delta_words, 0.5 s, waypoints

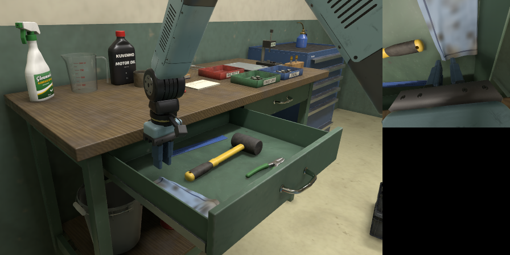R -76 386 705, -5 100 5, -72 0 -70, 22. Camera 457, 0 37 93, 100 -1 0

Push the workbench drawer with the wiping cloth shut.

R right 12 up 63 near 9 tipaway 0 close 3
